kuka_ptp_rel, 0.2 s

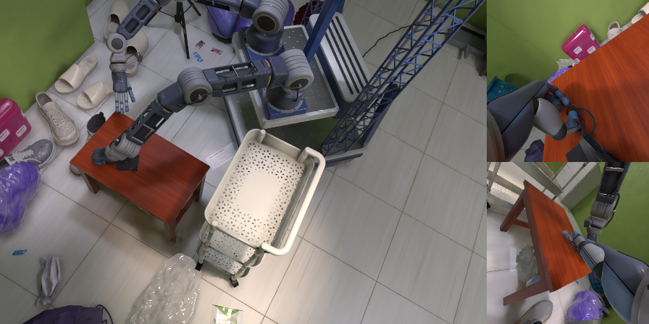R joints 36 88 65 73 -29 43 -79, 785 -49 421, 3 17 -98, 15 97 17, 27, tips 47 87 62, 22 122 80, 4 131 84, -14 118 87. L joints 1 82 -17 54 -101 -27 95, 908 172 351, 1 -1 -100, -95 32 -1, 7, tips 14 -26 91, 15 -53 92, 5 -37 63, -9 -34 55. Torso joints 177. Camera 794 878 1842, -25 -35 -90, -95 28 16

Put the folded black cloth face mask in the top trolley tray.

R: GRIP(26.4)
R: SET_ring({ring_x 0.1, ring_y 1.5, ring_z -1.5})
L: PTP_REL {A1 -0.01, A2 0.15, A3 -0.07, A4 -0.21, A5 -0.05, A6 -0.04, A7 0.15}
L: GRIP(6.5)
